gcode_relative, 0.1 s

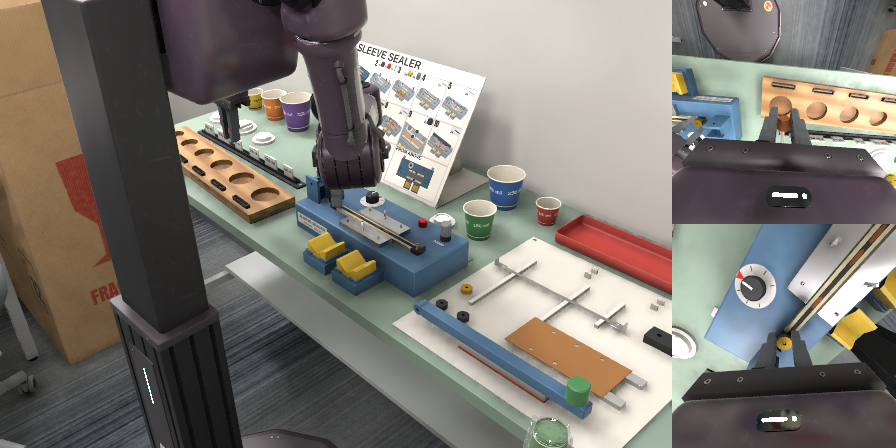R 342 71 80, 0 -1 -100, -77 -64 0, 21. L 248 295 190, 0 0 -100, 5 100 0, 17. Base. Camera -479 -870 779, 56 65 -52, 73 -68 -6

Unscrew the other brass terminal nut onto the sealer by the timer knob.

T1 G91 G1 X0.0 Y0.0 Z0.0 A0.0 B0.0 C0.0 S35.6
T2 G91 G1 X0.0 Y0.0 Z0.0 A0.0 B0.0 C0.0 S0.0
